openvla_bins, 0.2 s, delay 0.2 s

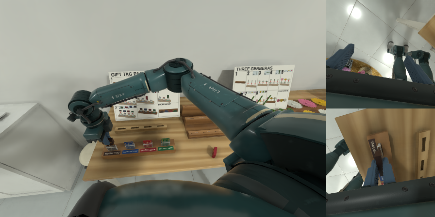R -241 137 470, 0 74 67, -10 -67 74, 11. L -485 222 231, 0 74 67, 88 -32 35, 110. Base. Head -28 42. Camera 533, 0 -74 -67

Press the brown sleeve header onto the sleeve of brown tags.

128 129 130 128 128 128 0 128 128 128 128 128 128 255 128 128 128 128 128
